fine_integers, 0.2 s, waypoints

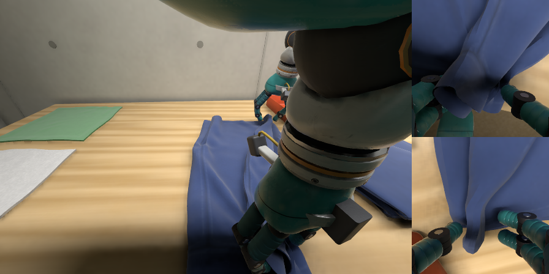R 584 -404 40, 21 0 -98, 46 88 10, 37, tips 0 -28 145, 12 26 146, -12 26 146. L 252 -155 36, 0 -6 -100, -4 -100 6, 42, tips 0 30 145, 12 -29 146, -12 -29 146. Base. Head -20 32. Camera 192 -31 265, 80 -29 -53, -34 -94 0
58364,-40380,4033,7056,28466,699,3666,0,-2753,14536,1152,2625,14637,-1151,2620,14621,25176,-15473,3577,30850,-630,71,4187,0,3027,14534,1152,-2887,14641,-1151,-2854,14628,0,0,0,-3485,5593

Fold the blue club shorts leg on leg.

58315,-40423,3995,7030,28500,605,3635,0,-2733,14549,1152,2525,14637,-1151,2620,14606,25179,-15448,3583,30808,-681,103,4104,0,2924,14550,1151,-2868,14660,-1151,-2856,14617,-11,-15,-3,-3539,5596
